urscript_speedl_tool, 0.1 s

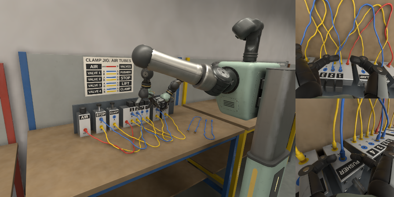R 100 417 1317, -54 82 -19, -67 -55 -50, 31, tips 0 -28 129, 23 102 130, 0 20 130, -23 103 128. L -10 338 1047, -5 100 7, -83 0 -56, 24, tips 0 22 129, 23 -103 129, 0 -20 131, -23 -102 130. Base. Camera 527, 1 25 97, 100 -4 0

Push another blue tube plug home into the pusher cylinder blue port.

speedl(in_tool([0.114, -0.008, -0.111, 0.05, 0.43, -0.79]), a=5) # right
rq_move(198) # right
set_thumb([0.000, 0.000, 0.000]) # right
set_index([0.000, 0.000, 0.000]) # right
set_middle([0.000, 0.000, 0.000]) # right
set_ring([0.000, 0.000, 0.000]) # right
speedl(in_tool([0.003, -0.005, -0.004, 0.00, 0.00, 0.00]), a=5) # left
rq_move(207) # left
set_thumb([0.000, 0.000, 0.000]) # left
set_index([0.000, 0.000, 0.000]) # left
set_middle([0.000, 0.000, 0.000]) # left
set_ring([0.000, 0.000, 0.000]) # left
set_base([0.000, 0.000, 0.00])
